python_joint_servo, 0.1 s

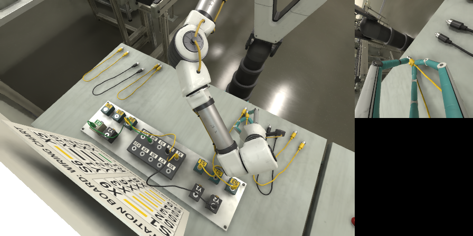R joints 82 4 -115 61 -49 99 -136, 346 62 31, -77 -11 -63, 62 8 -78, 15, tips 0 -22 199, 8 4 200, -9 7 200. Torso joints 387. Base. Camera 772 -46 688, -40 -22 -89, -45 89 -2
arm.servo_j([1.431, 0.075, -2.011, 1.071, -0.852, 1.727, -2.369])
arm.gripper.move(0.015)
arm.move_thumb(0.000, -0.022, 0.199)
arm.move_index(0.008, 0.004, 0.200)
arm.move_middle(-0.009, 0.007, 0.200)
torso.move(0.387)
base.move(0.000, 0.000, 0.000)

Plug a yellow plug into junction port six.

arm.servo_j([1.573, 0.141, -1.998, 1.233, -0.870, 1.645, -2.228])
arm.gripper.move(0.000)
arm.move_thumb(0.000, -0.021, 0.199)
arm.move_index(0.002, 0.003, 0.198)
arm.move_middle(-0.003, 0.006, 0.199)
torso.move(0.386)
